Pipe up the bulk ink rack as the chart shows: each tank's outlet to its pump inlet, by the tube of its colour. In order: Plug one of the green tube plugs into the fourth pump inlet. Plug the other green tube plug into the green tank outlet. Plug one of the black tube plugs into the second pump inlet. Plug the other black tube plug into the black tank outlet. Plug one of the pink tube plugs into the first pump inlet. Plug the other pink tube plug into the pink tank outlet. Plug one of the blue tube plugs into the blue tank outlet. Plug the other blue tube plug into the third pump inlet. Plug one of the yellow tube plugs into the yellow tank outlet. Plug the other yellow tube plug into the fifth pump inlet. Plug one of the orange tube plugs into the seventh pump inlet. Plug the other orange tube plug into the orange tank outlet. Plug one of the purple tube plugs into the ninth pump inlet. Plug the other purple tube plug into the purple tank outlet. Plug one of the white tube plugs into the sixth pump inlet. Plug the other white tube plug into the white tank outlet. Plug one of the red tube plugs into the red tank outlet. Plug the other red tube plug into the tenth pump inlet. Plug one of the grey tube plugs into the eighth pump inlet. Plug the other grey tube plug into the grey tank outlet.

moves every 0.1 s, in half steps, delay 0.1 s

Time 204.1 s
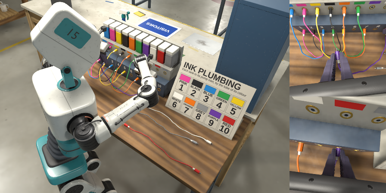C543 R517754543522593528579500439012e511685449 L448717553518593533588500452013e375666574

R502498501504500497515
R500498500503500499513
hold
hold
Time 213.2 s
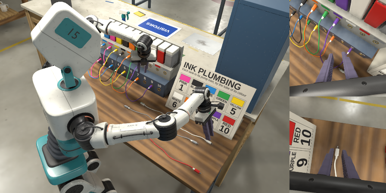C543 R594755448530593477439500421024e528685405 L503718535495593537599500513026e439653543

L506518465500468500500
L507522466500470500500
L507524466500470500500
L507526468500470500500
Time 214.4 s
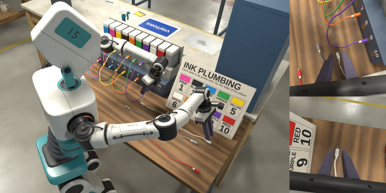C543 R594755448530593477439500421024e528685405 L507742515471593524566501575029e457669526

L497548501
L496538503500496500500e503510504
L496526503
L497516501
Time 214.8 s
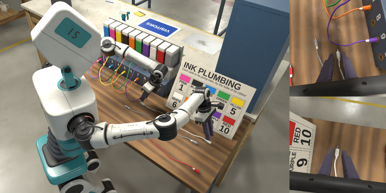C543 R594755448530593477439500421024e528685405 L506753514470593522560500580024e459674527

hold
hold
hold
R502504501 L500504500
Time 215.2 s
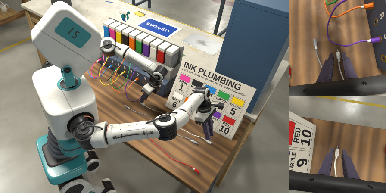C543 R594755448530593477439500421024e528685405 L506755515470593522560500580024e459674528

R502512501 L500512500
R500524500500498500500 L500524500
R500532500 L500532500
R500534500 L500532500
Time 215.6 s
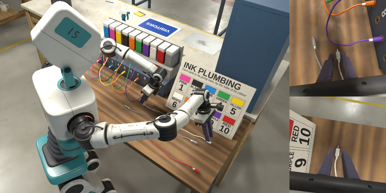C543 R594758448530593477440500420024e528686405 L506759515470593522560500580024e460676528

R501530503 L500528500
R500520500 L502520501
R498514499 L502512501
hold
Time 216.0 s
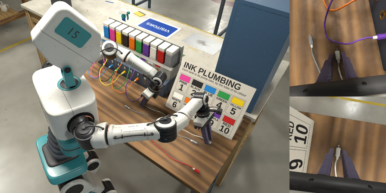C543 R594764448530593477440500420024e529689405 L506764515470593522560500580024e461679528

hold
L500500500
hold
R500500500502500501475 L500500500500500500476
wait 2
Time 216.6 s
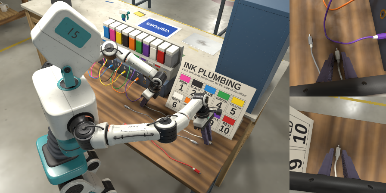C543 R594765448530593478440500420024e529689405 L506764515470593522560500580024e461680528

hold
hold
hold
hold
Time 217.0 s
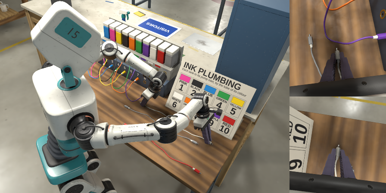C543 R594765448530593478440500420013e529689405 L506764515470593522560500580013e461680528

hold
R500490500 L500492500
R500480500 L500482500
R496462498500498500500 L501464498498502499500
R494448499 L500450496500504500500
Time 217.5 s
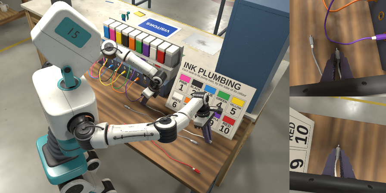C543 R594762448530593478440500420013e529688404 L506762515470593522560500580013e460678528

R489436499500496500500 L496436494500506500500
R484432501498492499500 L495430493500508500500
R478430505498488499500 L492426498500512500500
R473430509499486502500 L491426505499516502500
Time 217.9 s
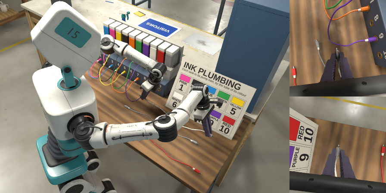C543 R591747449532593479444501417013e528682401 L506747513472593524564500577013e458671528

R469434514499482502500 L487428509499518502500
R464438520500478500500 L481432513502522501500e470454508
R458444524500476500500e487468485 L478436518502526501500
R452450526499474502500 L477440520499530502500
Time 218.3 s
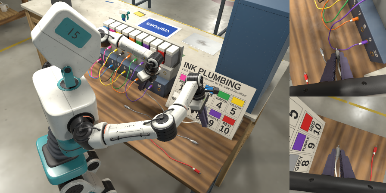C543 R584733453535593484457501410013e526675397 L502731516476593528576499565013e452661530

R450456531499472502500 L476448522499530502500
R447462532500472500500 L474454523500530500500
R446468534500472500500 L472460526500532500500
R445474536499472502500 L472464531502532501500
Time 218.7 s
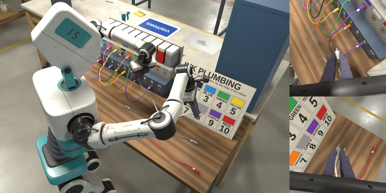C543 R572723459537592492478500403013e523670394 L497720521484593533589500545013e444653535

R445476536499472502500 L472470531501532503500
R446480534499472502500 L471476533499532502500
R446480534502472501500 L471480533500530500500e451484538
R444480538502472501500 L470484535500530500500
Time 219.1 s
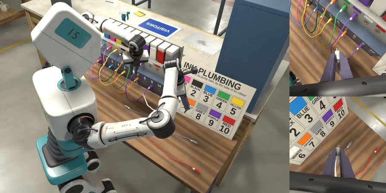C543 R560718467538593499500500400013e522667394 L490714528492593536598500521013e434649544

R444486538500472500500 L469488536499532502500
R446492539499472502500 L469492541500532500500
R443492540499472502500 L471496542500532500500
R441492540500472500500e495486515 L472498540502532501500
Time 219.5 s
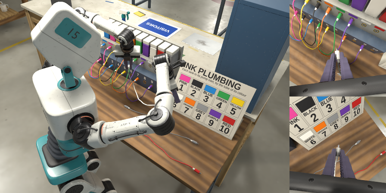C543 R547715475537593508521500402013e521665395 L483711537502593537600499496013e422648554

R443496541500472500500 L473502543502530501500
R440498542502472501500 L474510545499530502500
R439500544500472500500 L479518550499532502500
R438500546499472502500 L481524553500532500500e442532539
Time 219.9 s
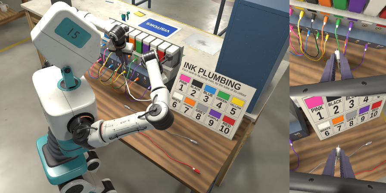C543 R534714485535592516542500409013e521663399 L478713547511593535596500472013e410652564

R437502548499472502500 L479534552500530500500
R440504547500474500500 L481544549500528500500
R449504542502476501500 L489556546502524501500
R457506535502480501500 L495562542502520501500
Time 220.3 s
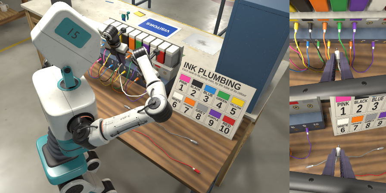C543 R520715495531593522560499420013e520662407 L474721558519593532587500451013e397661572

R465506527500486500500e494494522 L500566533500516500500
R471504524500490500500 L505568527500510500500
R481502517502492501500 L508566520500508500500
R488504512501494503500 L512562512e501520507
